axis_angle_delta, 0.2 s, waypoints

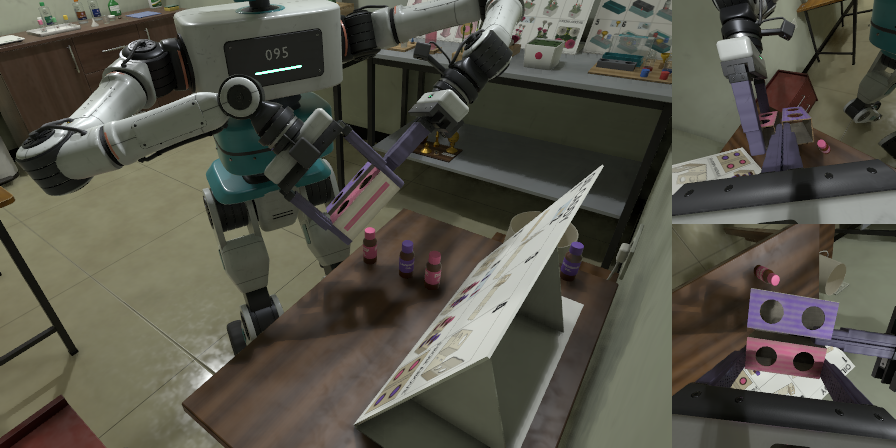R 513 14 193, 45 58 -68, -1 77 64, 111. L 464 57 219, 0 -77 -64, -89 29 -35, 1. Camera 1035 -267 582, -75 32 -58, 42 91 -5

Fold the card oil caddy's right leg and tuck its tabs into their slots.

right position: 0.0 -0.1 0.1; rotation: 0.31 0.41 0.86 0.3; gripper: 10.1
left position: 0.0 0.2 -0.1; rotation: 0.67 -0.19 0.71 0.3; gripper: 0.0
